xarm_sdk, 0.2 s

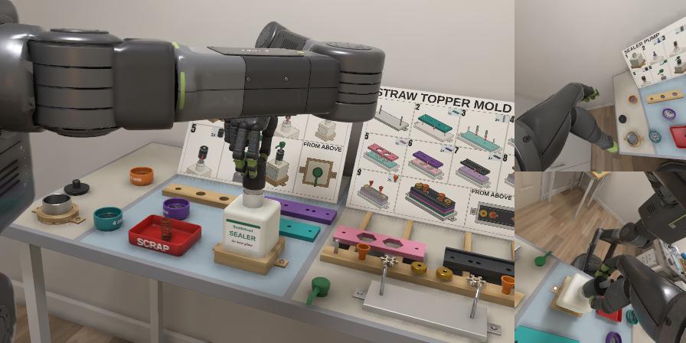R 357 -410 187, 0 0 -100, -91 42 0, 40, tips 15 19 124, 24 74 125, 6 74 125, -10 40 66, -21 39 60. L 498 -81 471, 0 0 -100, -100 0 0, 96, tips 15 12 123, 21 -106 124, 4 -106 125, -13 -107 122, -28 -104 102. Camera -523 -413 516, 93 0 -36, 2 -100 5
right.set_servo_cartesian([357.5, -410.0, 187.4, -179.9, 0.3, -115.1])
right.set_gripper_position(358)
right.move_thumb(15.1, 18.6, 124.4)
right.move_index(23.7, 73.9, 125.3)
right.move_middle(6.0, 74.2, 125.4)
right.move_ring(-9.8, 40.1, 66.2)
right.move_little(-20.9, 39.2, 59.8)
left.set_servo_cartesian([498.0, -81.0, 471.3, 179.7, 0.2, -90.0])
left.set_gripper_position(850)
left.move_thumb(15.0, 12.0, 123.1)
left.move_index(21.1, -105.6, 124.2)
left.move_middle(4.0, -106.2, 125.3)
left.move_ring(-12.6, -106.9, 121.5)
left.move_little(-28.1, -104.4, 102.2)

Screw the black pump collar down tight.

right.set_servo_cartesian([357.2, -409.2, 187.0, -179.9, 0.3, -115.1])
right.set_gripper_position(275)
right.move_thumb(15.1, 23.3, 124.4)
right.move_index(23.7, 68.2, 125.3)
right.move_middle(6.0, 68.6, 125.4)
right.move_ring(-9.9, 40.9, 65.8)
right.move_little(-21.5, 39.2, 60.0)
left.set_servo_cartesian([498.0, -81.0, 471.3, 179.8, 0.2, -90.0])
